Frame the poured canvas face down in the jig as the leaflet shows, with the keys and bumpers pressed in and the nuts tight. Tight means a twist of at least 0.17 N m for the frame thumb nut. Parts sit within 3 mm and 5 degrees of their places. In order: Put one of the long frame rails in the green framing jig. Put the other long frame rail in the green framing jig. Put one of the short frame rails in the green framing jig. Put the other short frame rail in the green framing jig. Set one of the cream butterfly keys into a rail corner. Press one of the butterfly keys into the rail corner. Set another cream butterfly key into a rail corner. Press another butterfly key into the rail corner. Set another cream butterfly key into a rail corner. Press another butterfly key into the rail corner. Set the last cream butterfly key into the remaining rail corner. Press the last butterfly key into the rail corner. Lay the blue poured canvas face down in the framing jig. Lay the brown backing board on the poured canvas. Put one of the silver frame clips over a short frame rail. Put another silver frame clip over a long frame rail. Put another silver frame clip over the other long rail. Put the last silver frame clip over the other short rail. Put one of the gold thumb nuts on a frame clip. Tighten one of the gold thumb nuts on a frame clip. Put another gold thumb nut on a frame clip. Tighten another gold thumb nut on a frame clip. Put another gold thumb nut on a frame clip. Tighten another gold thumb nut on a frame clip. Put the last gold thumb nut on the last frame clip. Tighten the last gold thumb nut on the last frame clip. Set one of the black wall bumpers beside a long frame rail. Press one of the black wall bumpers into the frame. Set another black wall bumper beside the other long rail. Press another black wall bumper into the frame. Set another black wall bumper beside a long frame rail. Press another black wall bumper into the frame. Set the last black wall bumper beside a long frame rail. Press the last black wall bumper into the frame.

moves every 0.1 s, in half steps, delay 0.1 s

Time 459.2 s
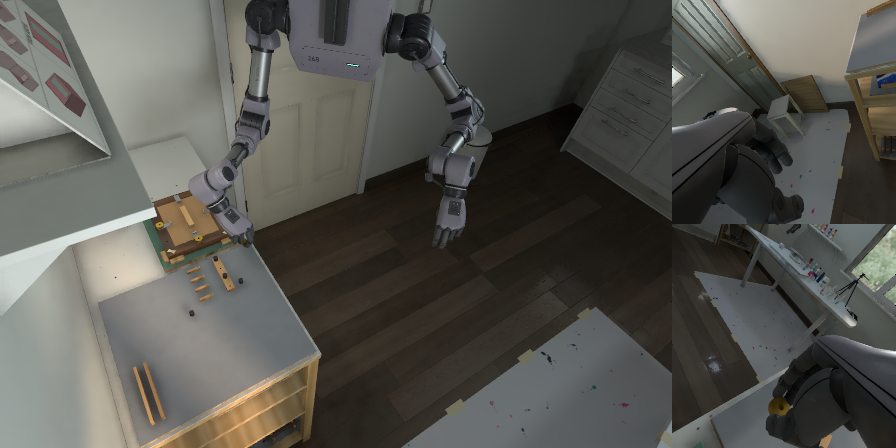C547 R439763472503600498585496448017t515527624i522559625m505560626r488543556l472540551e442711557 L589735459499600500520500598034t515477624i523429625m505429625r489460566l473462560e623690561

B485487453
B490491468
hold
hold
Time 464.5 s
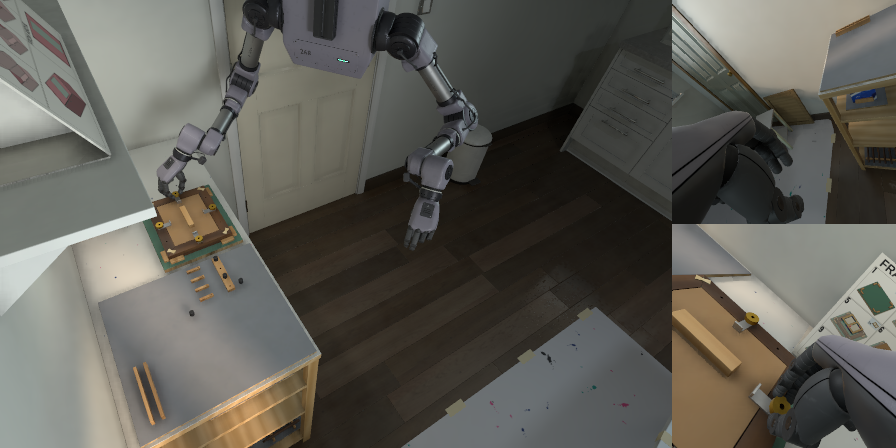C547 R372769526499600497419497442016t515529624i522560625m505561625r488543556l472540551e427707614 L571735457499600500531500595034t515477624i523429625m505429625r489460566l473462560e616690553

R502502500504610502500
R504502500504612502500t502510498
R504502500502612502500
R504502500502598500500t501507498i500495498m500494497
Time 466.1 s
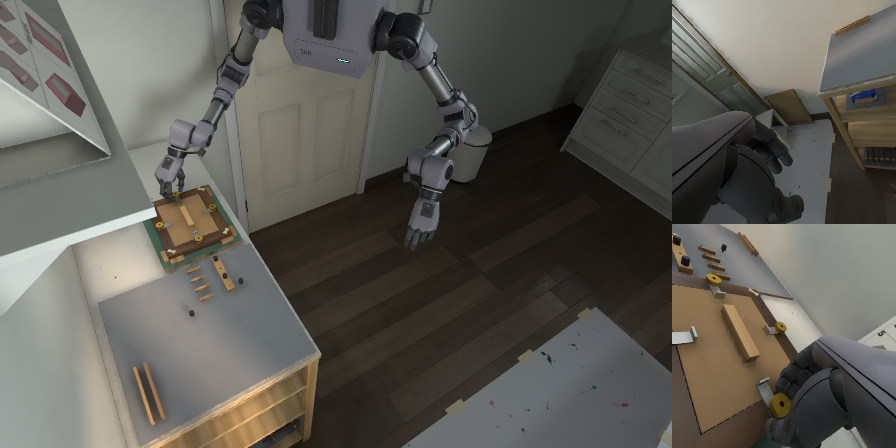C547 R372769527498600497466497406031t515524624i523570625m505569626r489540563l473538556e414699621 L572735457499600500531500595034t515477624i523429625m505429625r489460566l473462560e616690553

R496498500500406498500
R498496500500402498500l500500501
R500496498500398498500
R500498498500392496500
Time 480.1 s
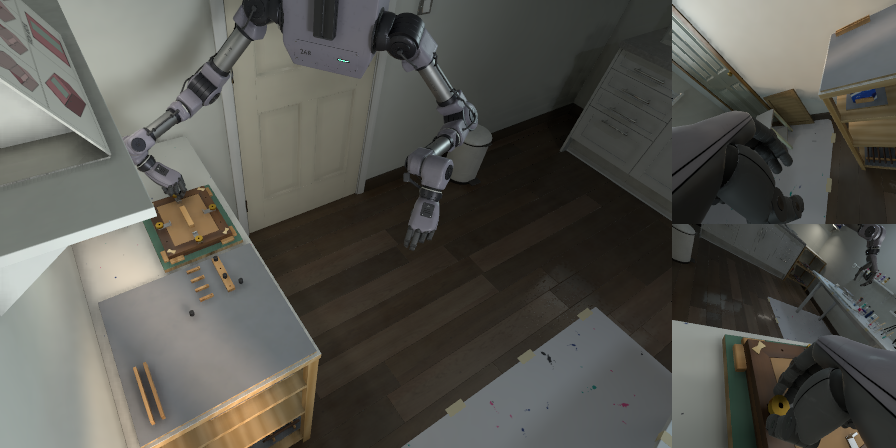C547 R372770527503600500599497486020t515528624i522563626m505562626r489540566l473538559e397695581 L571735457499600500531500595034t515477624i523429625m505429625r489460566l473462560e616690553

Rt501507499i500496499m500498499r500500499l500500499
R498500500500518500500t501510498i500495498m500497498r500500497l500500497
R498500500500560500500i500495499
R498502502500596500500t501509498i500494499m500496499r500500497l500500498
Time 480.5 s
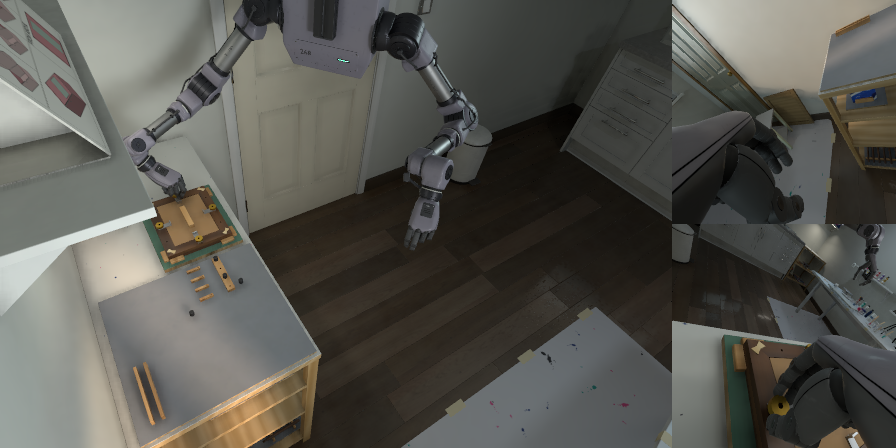C547 R372770526503600500598497482018t515528624i522562626m505561625r489540565l473538558e397695582 L572735457499600500531500595034t515477624i523429625m505429625r489460566l473462560e616690553

R500500504500610500500t501510497i499493498m500495498r500500497l500500498
R500500504498610500500t502510498m500494498r500500497l500500498
R500502504498606500500t502511497i499492497r500500497l500500498
R502500502498600500500r500501497l500501498
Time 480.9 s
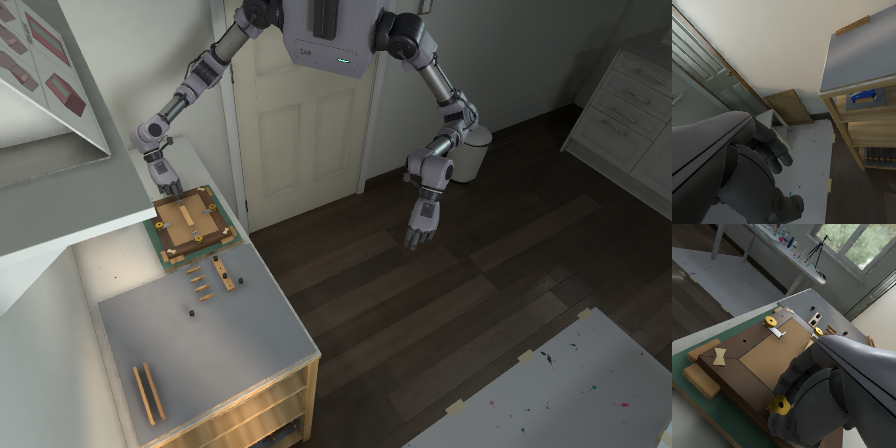C547 R372770527502600499559498419017t514529624i522562626m505561625r489540561l473538555e395692607 L572735457499600500531500595034t515477624i523429625m505429625r489460566l473462560e616690553

R502500502498598500500r500501497l500501498
R502500502498594502500
R504500500498592502500r500501498l500501498
R504500500498592502500
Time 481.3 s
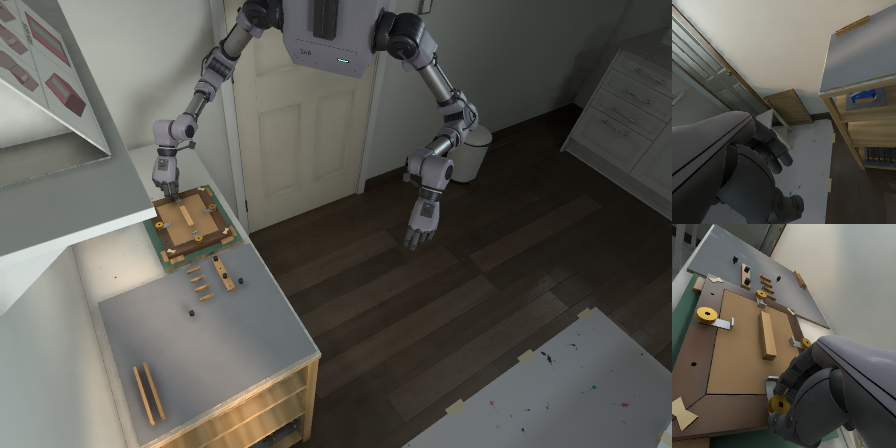C547 R372770527501600498491498400017t514530624i522562625m505561625r488541557l473539553e406695620 L571735457499600500531500595034t515477624i523429625m505429625r489460566l473462560e616690553

R502500500498594502500
R502500498500604502500
R502500498500610502500
R500500498500610504500
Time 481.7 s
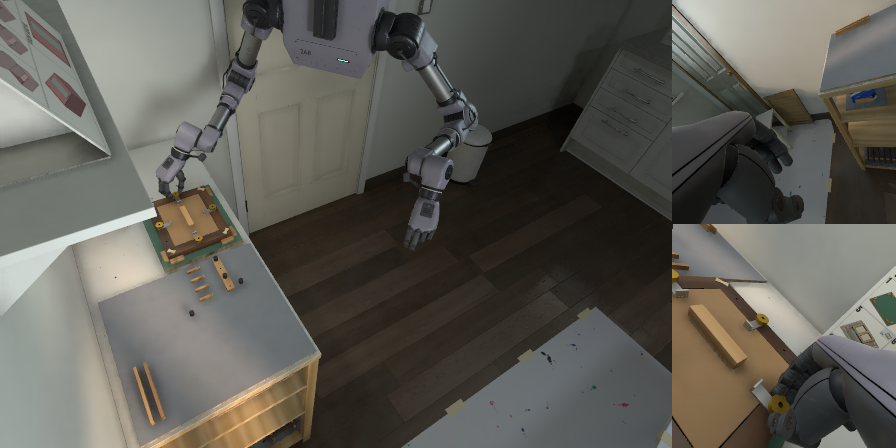C547 R372770527499600498428498431017t514530624i522562625m505561625r488542556l472539551e424705617 L571735457499600500531500595034t515477624i523429625m505429625r489460566l473462560e616690553

R500500498502612502500
R500500498502610502500
R500500498502612502500
R500498496502614502500t503511497r500501500l500501499
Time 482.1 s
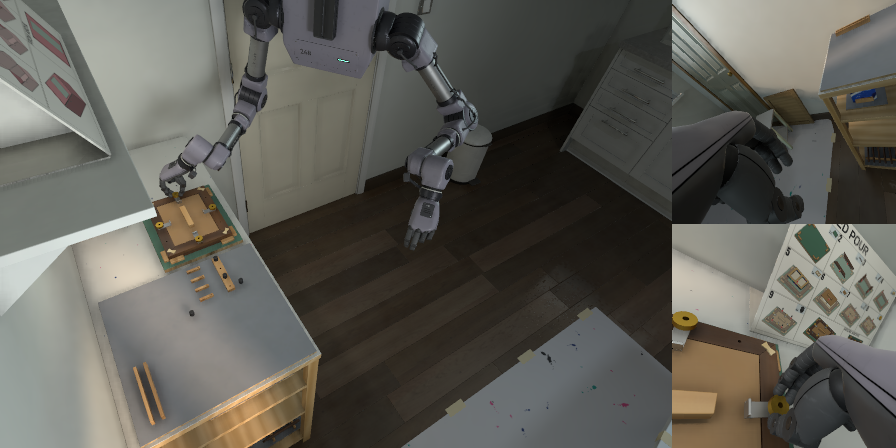C547 R372770527497600499400497505017t514529624i522562625m505561625r488542556l472539551e436712598 L572735457499600500531500595034t515477624i523429625m505429625r489460566l473462560e616690553

R500496496502578502500t502507499i500496499m500497499l500501500
R502496498502494500500t500501500i500499500m500499500r500499500l500500501
R502496502502422500500t500499500i500501500m500501500r500499500l500499501
R502496502500394500500l500499500
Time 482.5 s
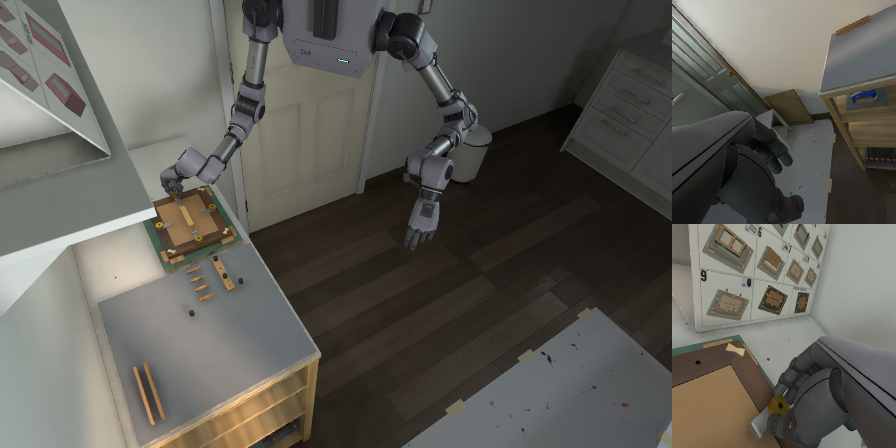C547 R372769526497600501412497547018t515529624i522563626m505561626r488543556l472540551e436712585 L571735457499600500531501595034t515477624i523429625m505429625r489460566l473462560e616690553

R502496500500388500500t500499500i500500499m500501500
R500496500500392500500t500499500m500501500
R502496500498388500500t500496500i500503500m500504500
R500498502498388500500i500504500m500504499
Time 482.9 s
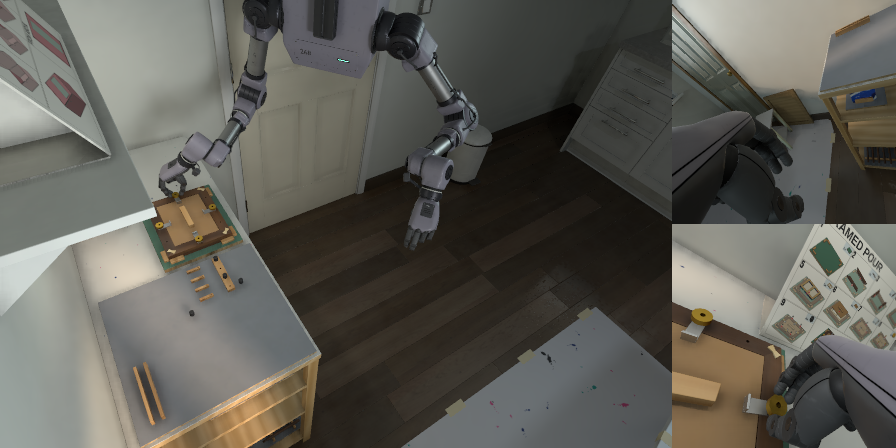C547 R372769526497600500402497480021t514527624i522564625m505563626r488542556l472539551e433710607 L572735457499600500531500595034t515477624i523429625m505429625r489460566l473462560e616690553

R500498502498390498500t500498500
R498498502498396498500i500502500m500502500r500500502l500500501
R498498502498402498500t500501500m500503500r500499505l500499504
R498500502498404498500r500499505l500499505
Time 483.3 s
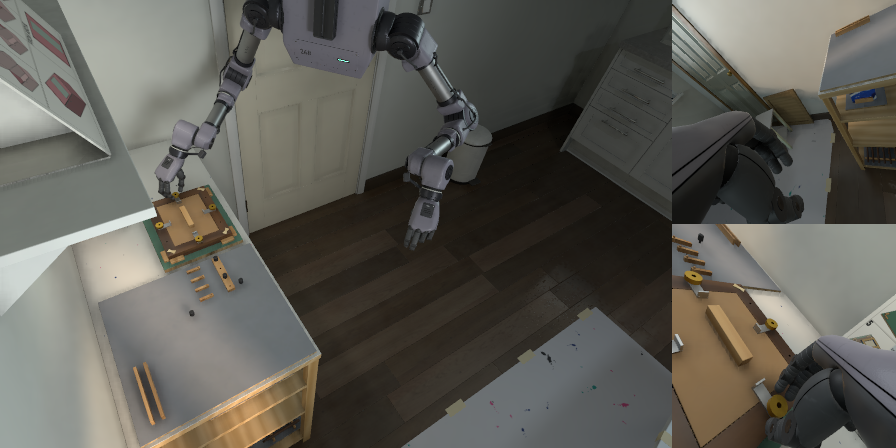C547 R372769526498600498447497416028t514524624i522568625m505566625r488542556l472539551e417701621 L572735457499600500531500595034t515477624i523429625m505429625r489460566l473462560e616690553

R498500500500406498500r500499506l500499505
R498498500500408498500r500499505l500499504
R498498498500406496500
R498498498500400496500r500500502
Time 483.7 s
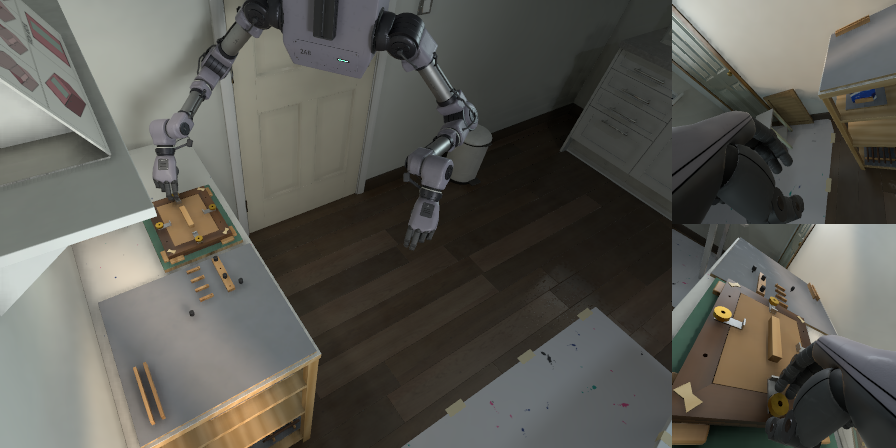C547 R372769527500600498522498403029t514525624i522568625m505569625r489540564l473538558e399691618 L571735457499600500531500595034t515477624i523429625m505429625r489460566l473462560e616690553

R498498496500396498500l500500501
R500500498500392498500t501503500i500497500m500498500
R500502498502388498500t501505500i500495500m500496500
R502500498502408498500m500496500
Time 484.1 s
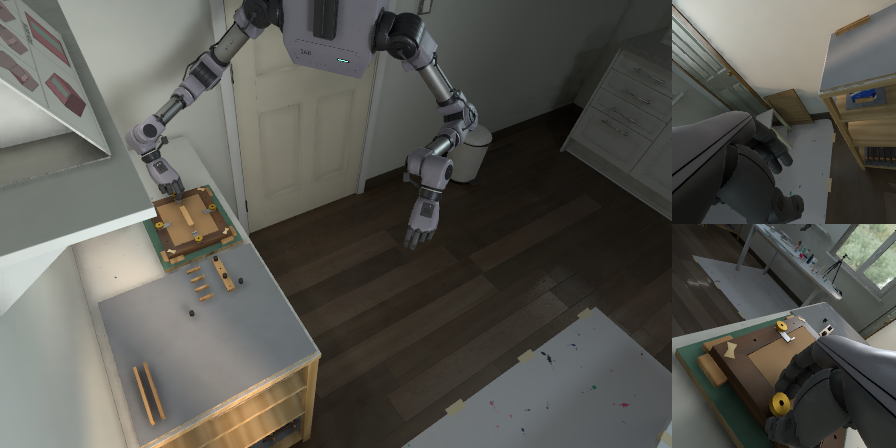C547 R371769527502600498584497446028t515526624i522568625m505569625r489540566l473537559e395693597 L571735457499600500531500595034t515477624i523429625m505429625r489460566l473462560e616690553

R504498498504448498500t500504500i500499500m500496500
R500498502504484498500t500503500i500501500m500502500
R500500502t500502499i500498499m500500499
Rt501505498i500495499m500497499r500500498l500500498
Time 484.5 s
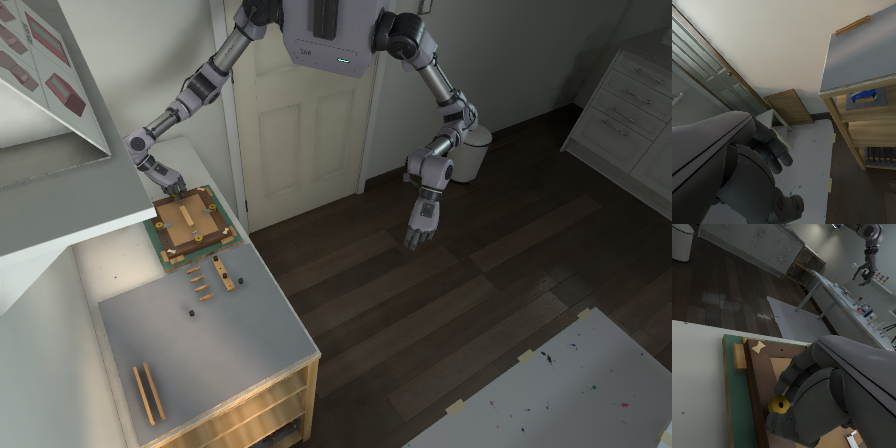C547 R372769527504600499599496486021t515530624i522565625m505566625r489540566l473537560e397695581 L571735457499600500531500595034t515477624i523429625m505429625r489460566l473462560e616690553

R502500500500516500500t501506498r500500497
R502502500500558502500r500500497l500500497
R502502500500594502500t500507498i500497499m500497499r500500497
R502500500500608500500t500508498i500496499r500500497l500500498
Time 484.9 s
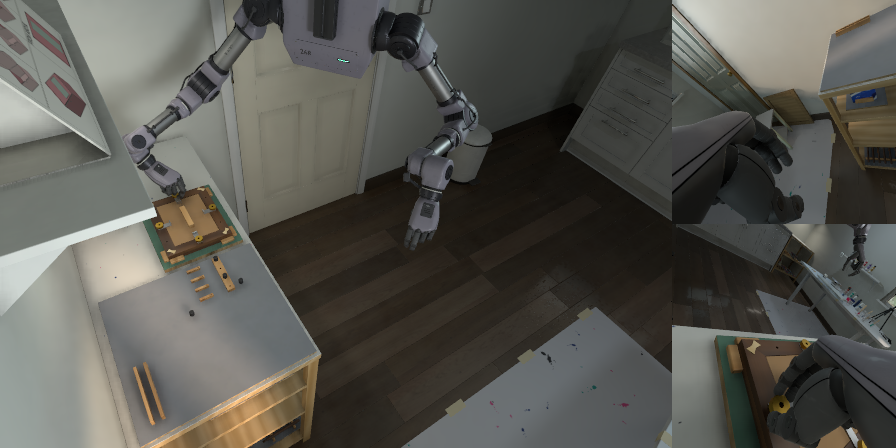C547 R372770527504600500597496476018t515531624i522563625m505565625r489540563l473537558e396695587 L572735457499600500531500595034t515477624i523429625m505429625r489460566l473462560e616690553

R502500500498610500500t501509498m500496499r500500497l500500498
R500502500498604500500r500501497l500500498
R502502500498604500500r500501497l500501498
R500500500498598500500i500495499l500501498
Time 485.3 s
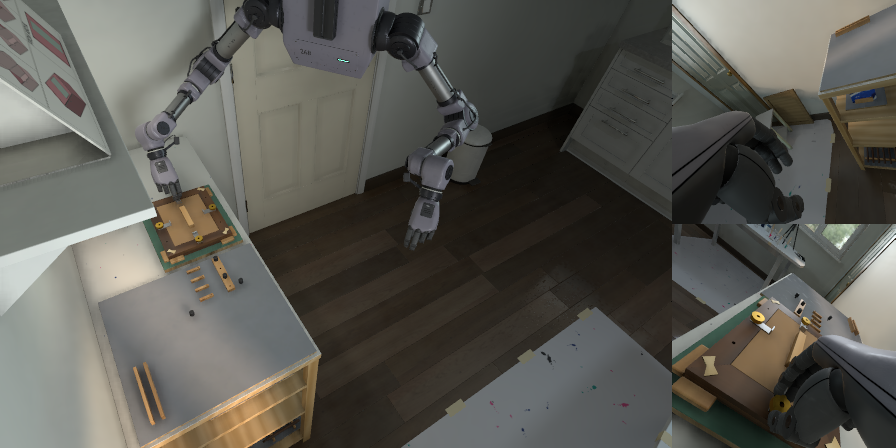C547 R372770527502600499544498410017t515532624i522563625m505565625r489541559l473537555e397691612 L572735457499600500531500595034t515477624i523429625m505429625r489460566l473462560e616690553

R502500498496594502500t500508498r500501498l500501498
R502500498498592502500
R502500498498592502500
R500502496498594502500r500501499l500501499
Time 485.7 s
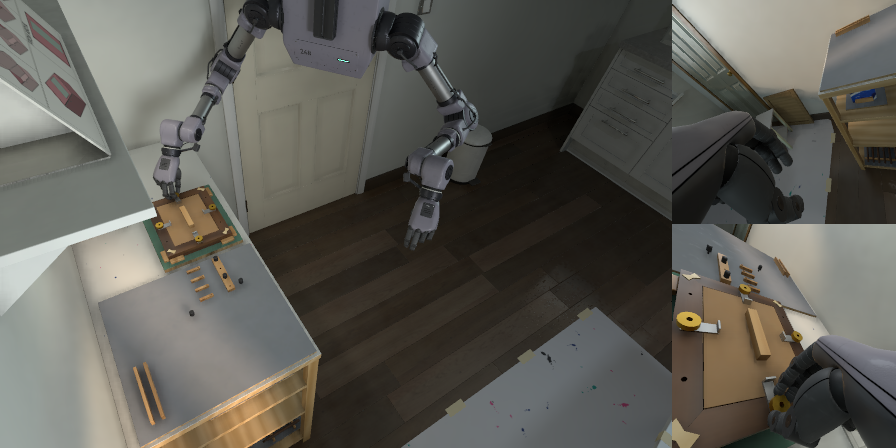C547 R372770527501600498474498403017t515532624i522563625m505565625r488542556l473539552e411697621 L572735457499600500531500595034t515477624i523429625m505429625r489460566l473462560e616690553

R500502498500602502500
R500502498502608504500
R498502498502610504500
R498500498502612502500
